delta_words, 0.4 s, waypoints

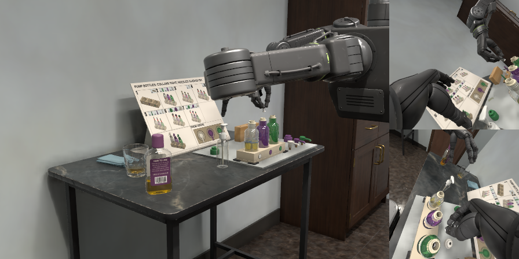R 248 209 1444, 19 98 2, -93 18 -31, 4, tips 14 31 105, 20 45 105, 5 49 105, -8 35 49, -18 34 45. L 84 176 1283, -7 77 64, 9 64 -76, 80, tips 13 7 104, 18 -86 105, 3 -85 106, -11 -86 103, -24 -86 87. Base. Camera 397, 0 20 98, 100 1 0

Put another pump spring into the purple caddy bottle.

R left 15 down 11 near 39 tipright 3 close 4t498505498i500498499m500495498r500499501l500500500 L left 1 tipaway 0 close 1t501500500i500500500m500500500r500500500l500500500 B500500500
